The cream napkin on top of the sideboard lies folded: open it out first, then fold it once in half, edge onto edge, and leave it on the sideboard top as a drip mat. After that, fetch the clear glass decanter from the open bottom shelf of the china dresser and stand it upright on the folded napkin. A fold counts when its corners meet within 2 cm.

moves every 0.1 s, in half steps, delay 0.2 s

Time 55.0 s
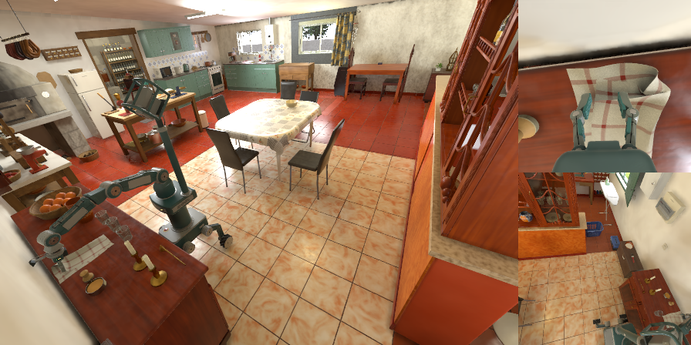C534 R205744422484597483422498562038

R498510504
hold
R500502502
hold
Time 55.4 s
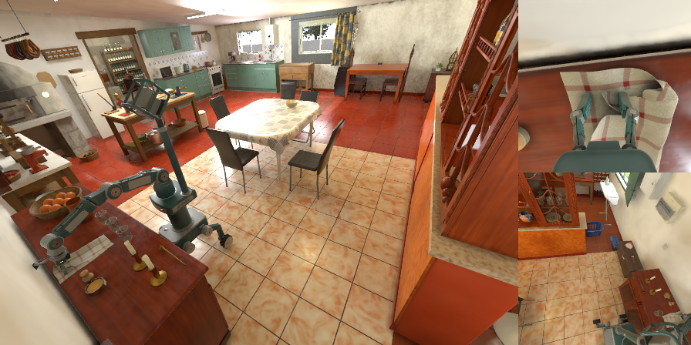C534 R204747422484597482422498562038

hold
R498498504493500491496
R497494506484500482490
R493492509482500478491
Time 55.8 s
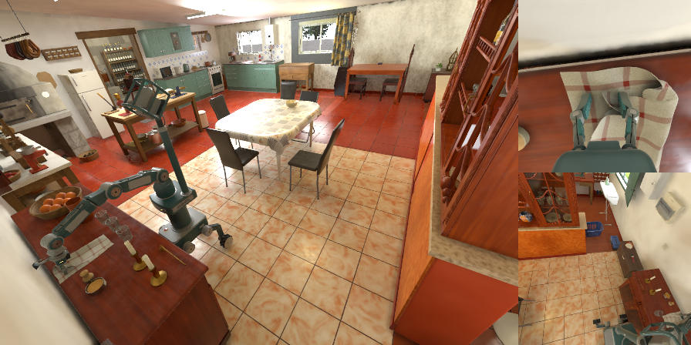C534 R205747422484597482422499562038

R493494509484500478491
R491496511484500478500
R489496511484500480486
R493498511486500481500
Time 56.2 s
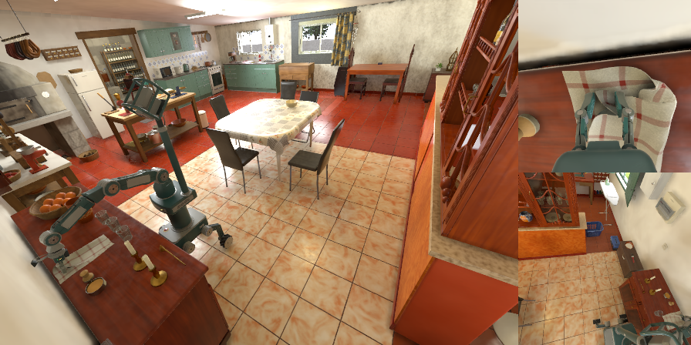C534 R203746423499595470423518561024

R493498511488500483492
R489500511491500487493
R487500511493500491500
R491500509495500494495
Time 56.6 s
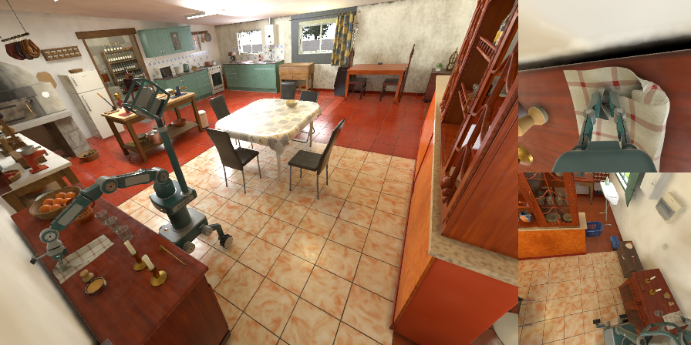C534 R201746425511591461427534559004

hold
R498494504
R496486504
R494474505
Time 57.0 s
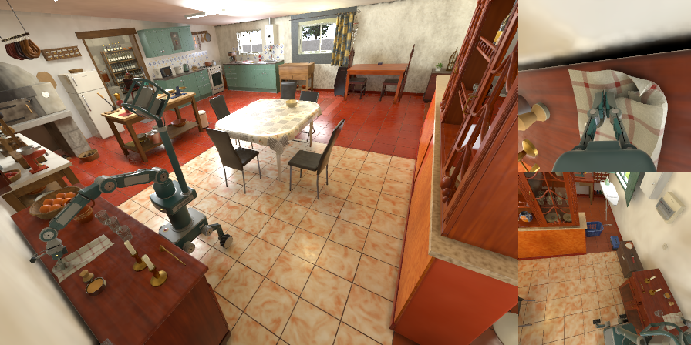C534 R200746426514590458428538558002

R492466503
R494468503
R494478505
R498486504
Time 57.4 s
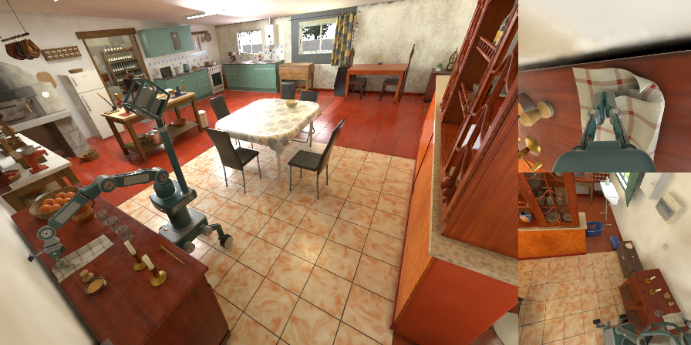C534 R199741426514590458428538558001

hold
R500496502
hold
R498496504500498500500
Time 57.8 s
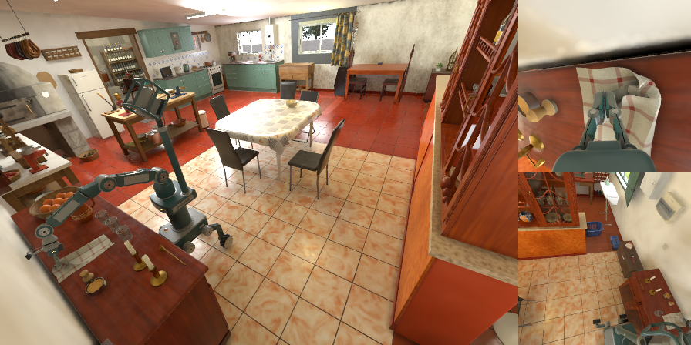C534 R198739426514590458428538558001

R495488513502494500500
R488476523504488502500
R476458539506478503500
R465444554511470507500
R454440565514464517500
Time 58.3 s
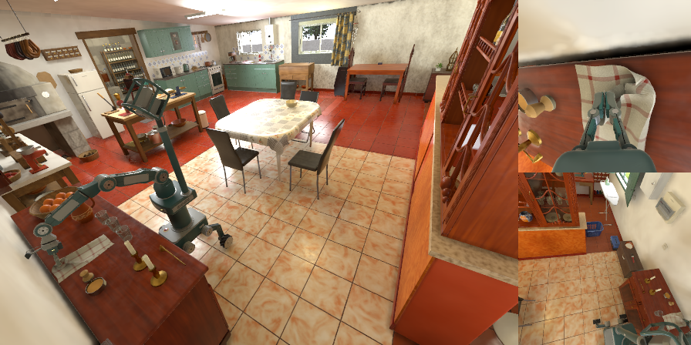C534 R197736429515591461424536554001

R447444568517460528500
R434460565518462536500
R426480560516468543500
R420506548513478545500
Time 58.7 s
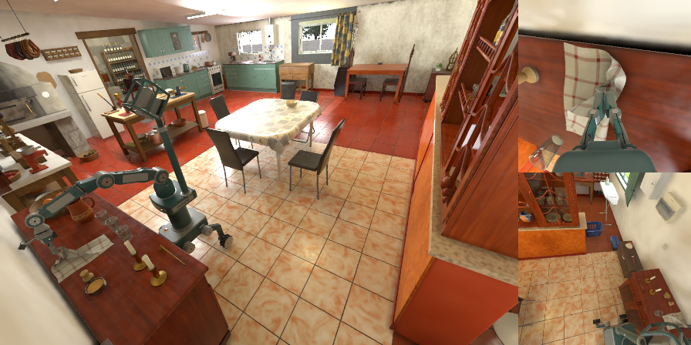C534 R186725442510596475408518534001

R419522536506488542500
R430532527503498534500
R445534518503506526500
R457538510500514520500
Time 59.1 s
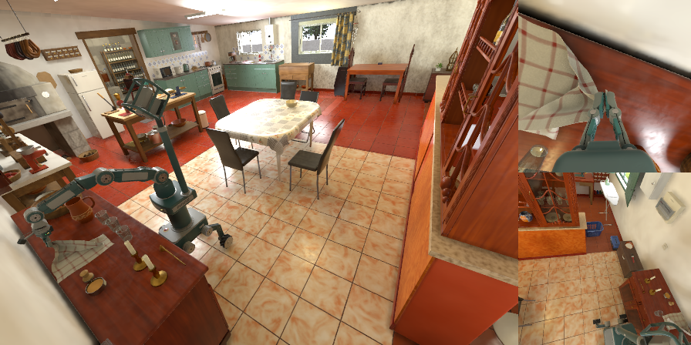C534 R170728452484597483403488521001

R463538508500516516500
R466536505499516514500
R470532505501516512500
R478524504501512508500
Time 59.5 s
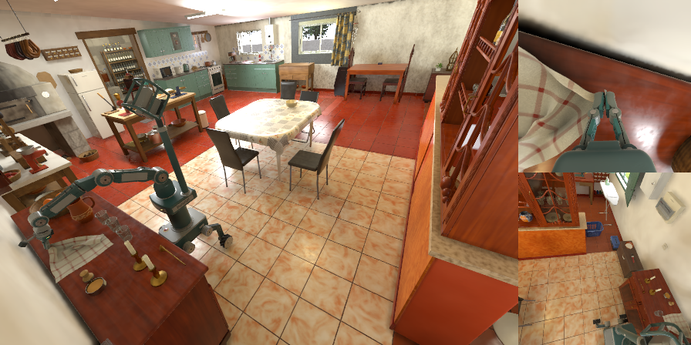C534 R161735454471595486407476528001

R486514503501508506500
hold
hold
R500498502
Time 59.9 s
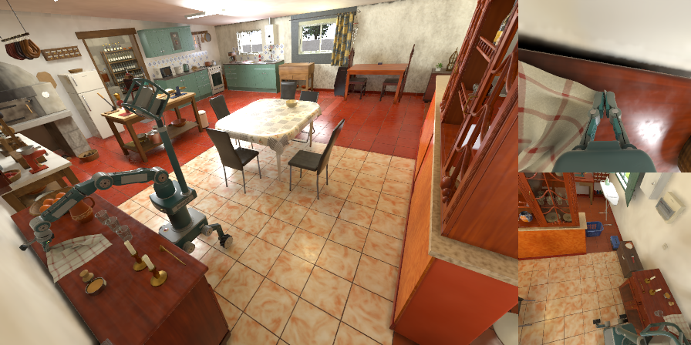C534 R156741454464593489412469537001

hold
hold
hold
hold
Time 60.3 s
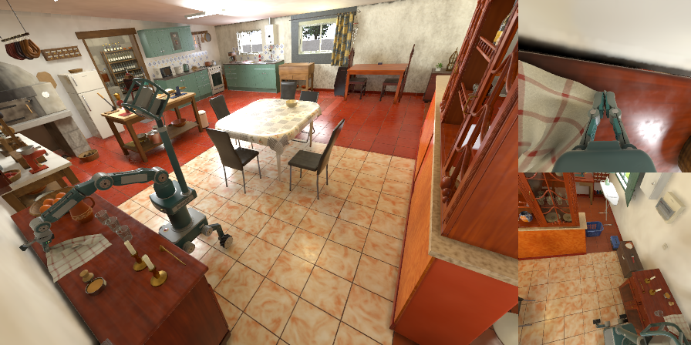C534 R156741454463592490412469537001

R497500506498506500500
R491506511498512500500
R485514516500520500500
R484516518500524500500
R486512518500522502500
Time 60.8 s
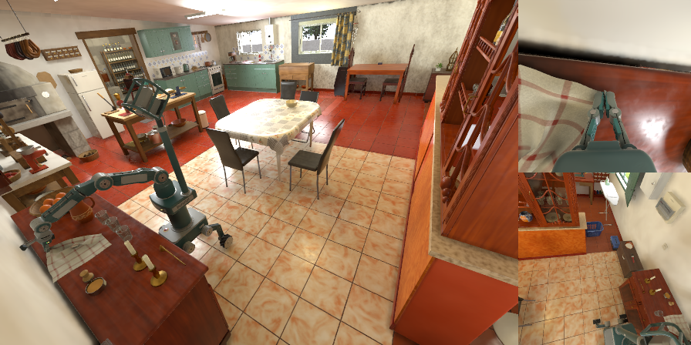C534 R154743456463592492416470544001

R489508513500516502510
R497504506500508500506
hold
hold
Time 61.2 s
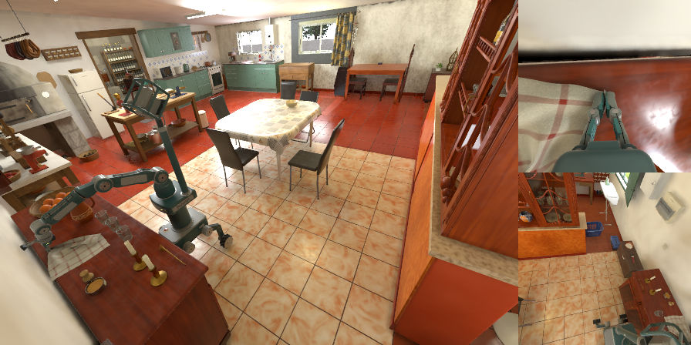C534 R152746458462592497422469554006

R502496502500500500512
hold
R502496500500500500518
R502494500
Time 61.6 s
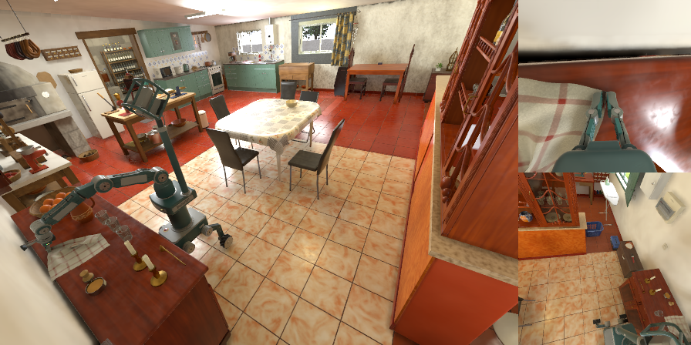C534 R152746458462592497422469554013

hold
R498490504
R497484506
R497466506
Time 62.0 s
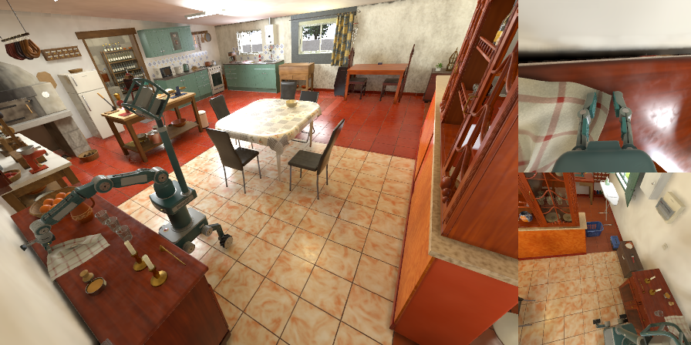C534 R152745458462592497422469554023

R498452504
R502450500
R508462499500502500503
R521474504498506496500
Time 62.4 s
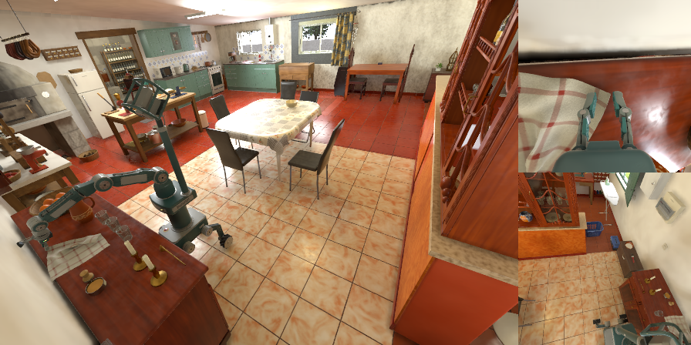C534 R152738459462592497422469554023

R535482509495510494507
R560480516493520489500
R585476522492530485512
R599478526492536481500
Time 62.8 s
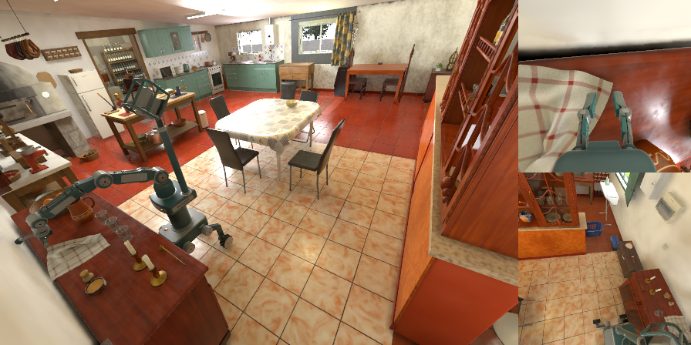C534 R160733460466594497425475562024

R607486525492538479504
R609498523494538479500
R611508521496538480500
R609516521496538480500
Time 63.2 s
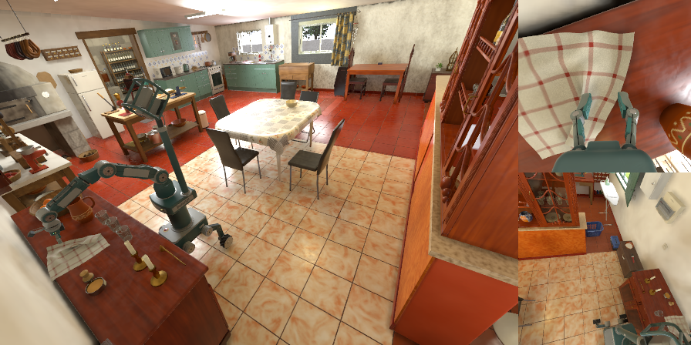C534 R182731464478598499442488581038

R609518521496540480500
R605518522498538480500
R596516518500534482500
R574512515501526486500
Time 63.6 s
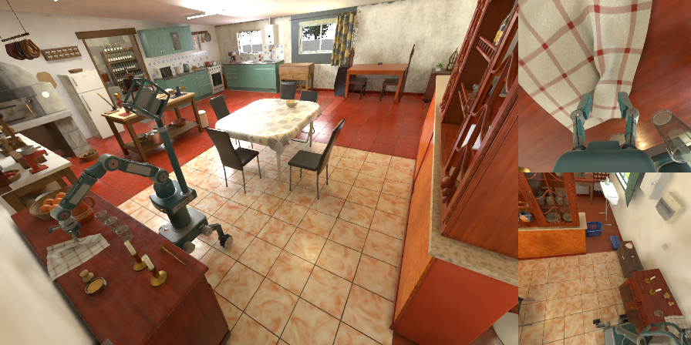C534 R205735468492600501467497594038

R547506511501518490500
R523502506499510494500
hold
hold
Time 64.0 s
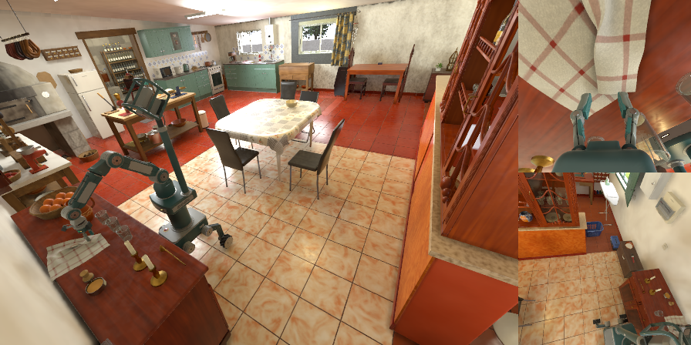C534 R217737469499600502480498598038

hold
R499500490
R499502474500500500503
R503508449
R503514429498500498504
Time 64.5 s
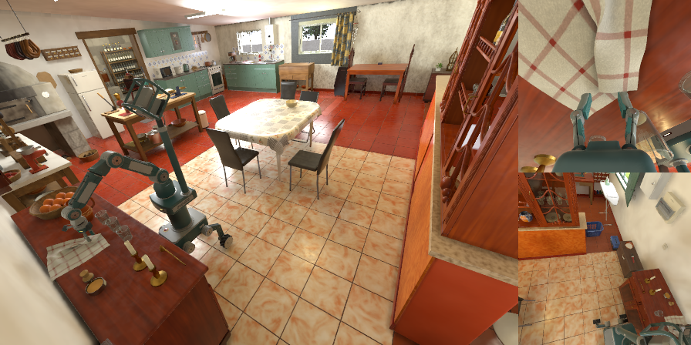C534 R217737468499600501481499598038

R504518419
R502514421498500500500
R504510439
R502508464
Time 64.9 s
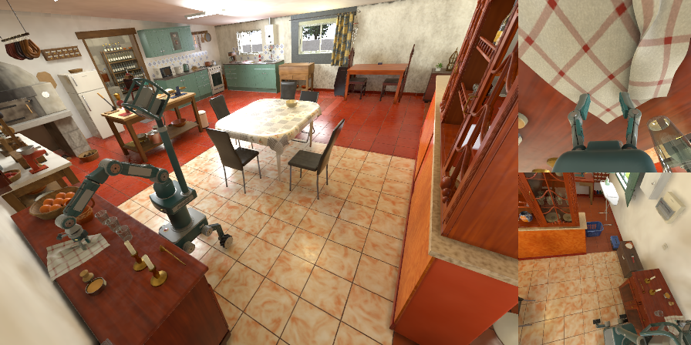C534 R217740454500600501481499598042

R500516484
R500524496
R498526502
R500518504498498500500
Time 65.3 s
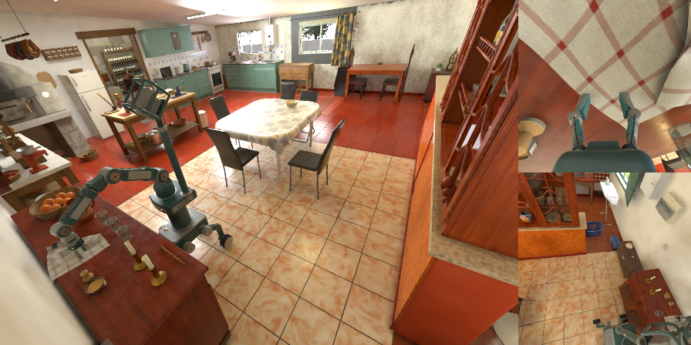C534 R217745444500600501481499598042

R507508505498496500500
R517500506500494500500
R527500507500490500500
R533500507500488500500
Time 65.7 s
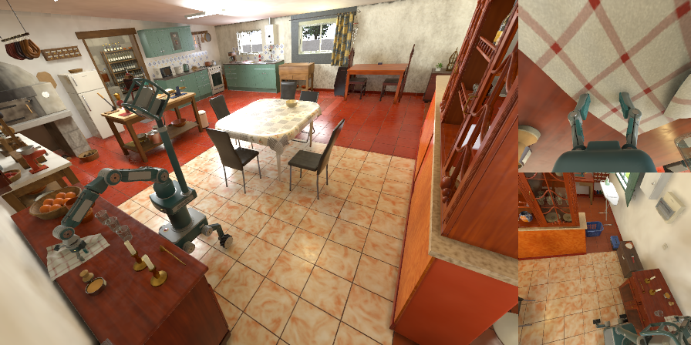C534 R218748444500600500479500598042

R531500507500490498500
R523500506502492498500
R513494505
R504488504500498500500
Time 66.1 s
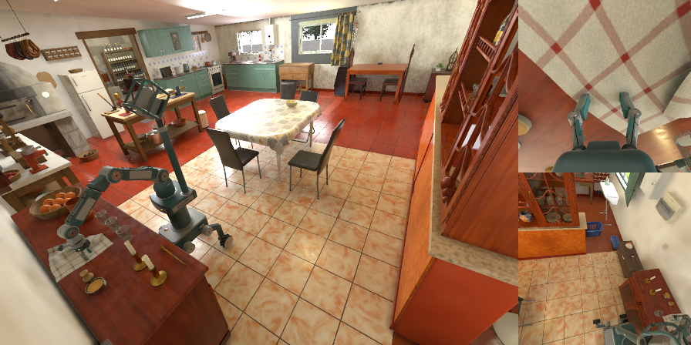C534 R224748445500600499472501596042

R500482504
R499478506
R496478517500500498500
R491476529501500494497
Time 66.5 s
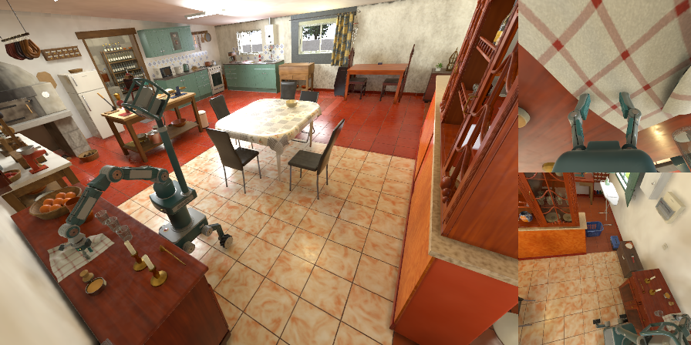C534 R225746445500600500470500595042

R485470552503500490500
R479464574503500486496
R477470591504500483500
R476482599504500481500
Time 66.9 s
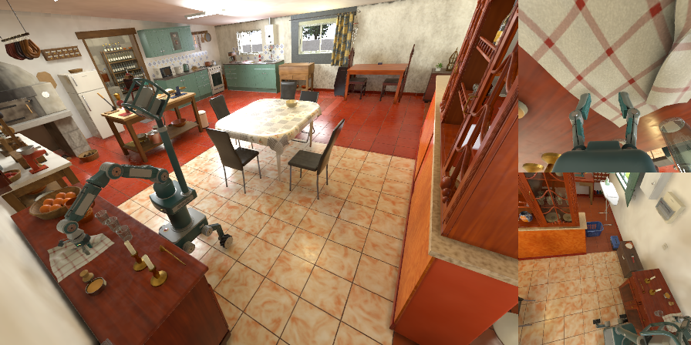C534 R224742451504600501470500595039

R474490599504500481500
R475492593504500483500
R481496572505500487500
R489498547503500492500
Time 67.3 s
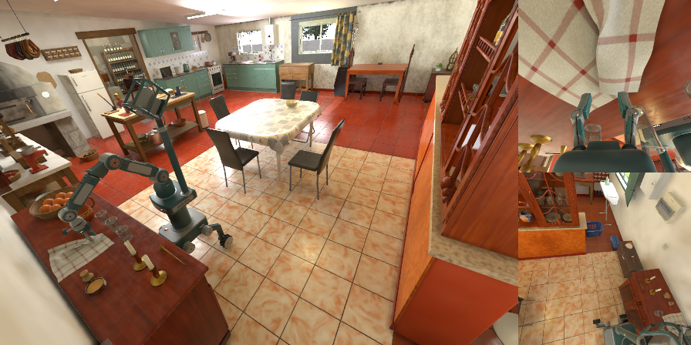C534 R218737474518598503470502596038

R494498523
hold
hold
R500512502500498498500
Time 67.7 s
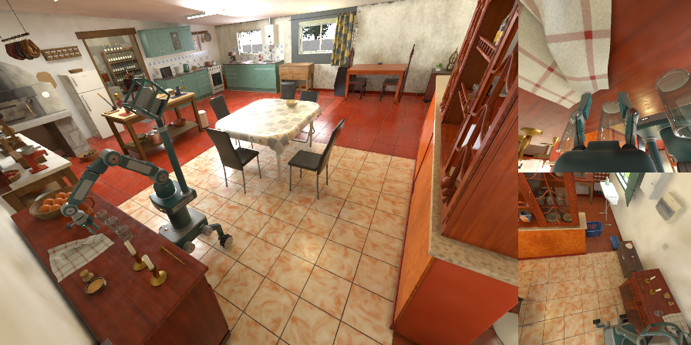C534 R216737482523597504471503596038

R502528502502498498500
R502540502502498498500
R502540500502498498500
R500530502
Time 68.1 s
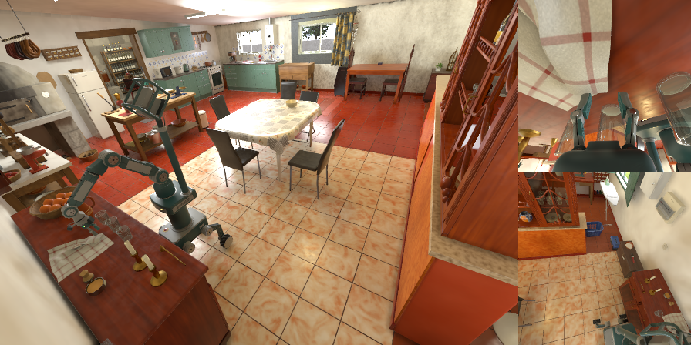C534 R216742482524597506470502595038

R500514502
R500504502
hold
hold
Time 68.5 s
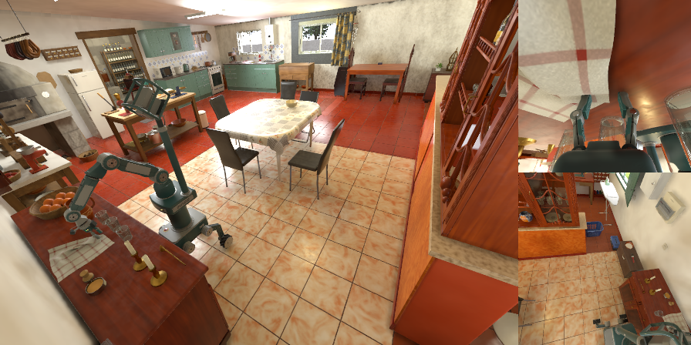C534 R216747482525597506469502595038

R498502504
R500500502500500500489
R502500496
R503498492500500500480
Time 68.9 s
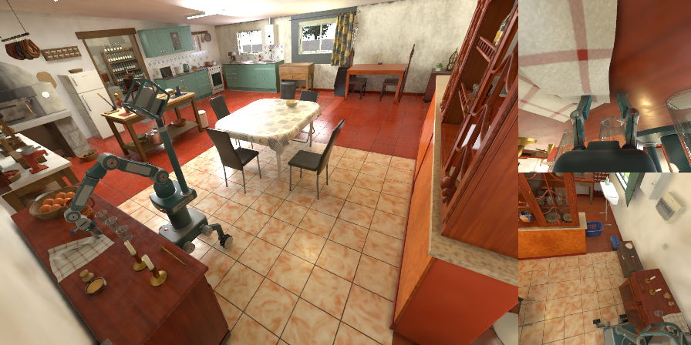C534 R216747482525597506469502595038

R503498492
R502500496502500502493
R502500498504500502500
R502500500510500503500
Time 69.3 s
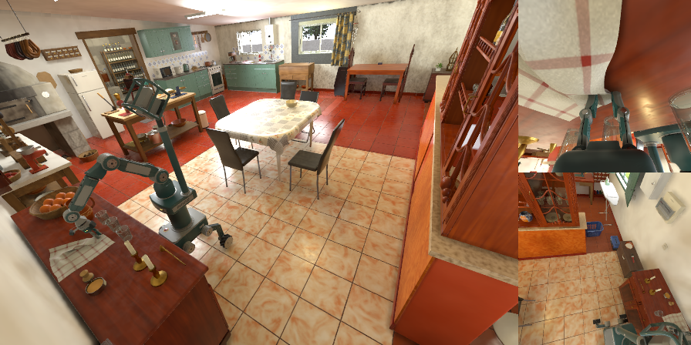C534 R217747480525597506469502595018

R502498500523498508491
R504498498533500513493
R504498496536500514500
R504498496535500512500
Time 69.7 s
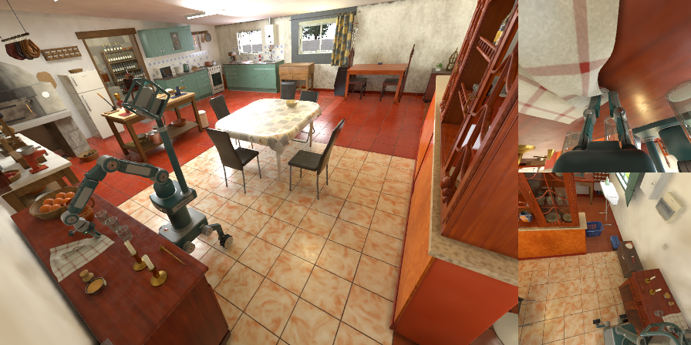C534 R217746479520596521469486594010

R502498496535500512500
R503500494537500512494
R505504489537500512494
R505506489527500511495
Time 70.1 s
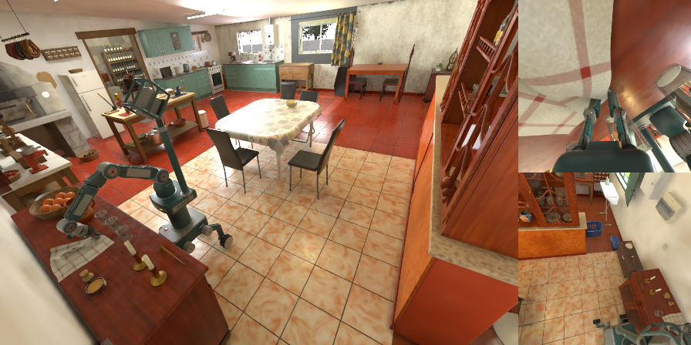C534 R217746478512588546471459587009

R504504496515500507500
R502500502
R501496506
R499486510
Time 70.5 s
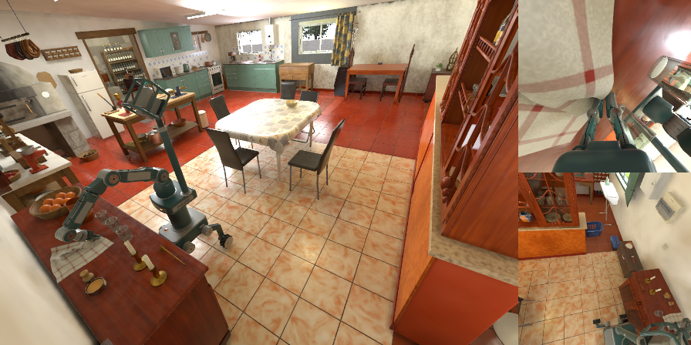C534 R218746476508582557474447580003

R495472513
R495468513
R497476510
R499484508
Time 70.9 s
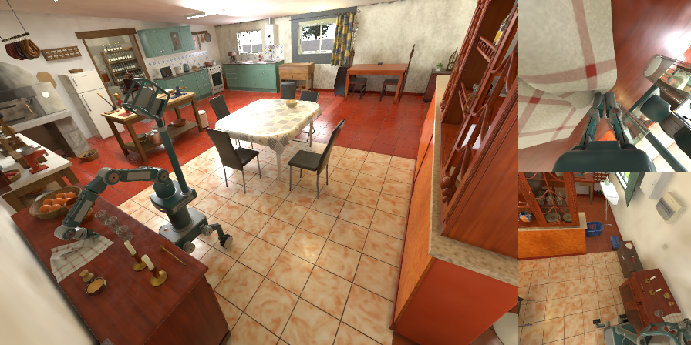C534 R218742478508582557474447580002

hold
hold
hold
hold
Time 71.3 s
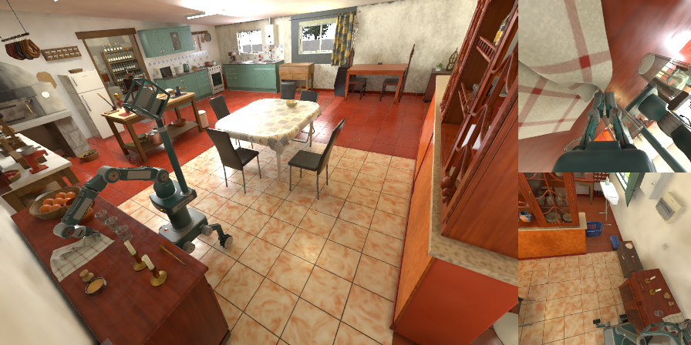C534 R217740478508582557474447580002

hold
R493488509494496499500
R484478516489492495500
R468466525481486494500
R455460537475480490500
R447464548473474489500
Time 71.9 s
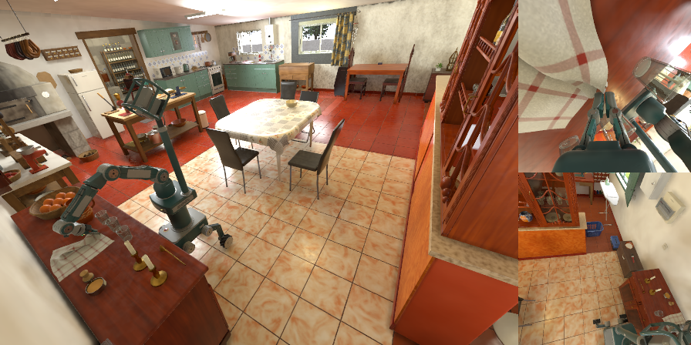C534 R214737481507586551468454583002

R443478552472470485500
R443494552472470485500
R447506552474472485500
R456518545480476486500
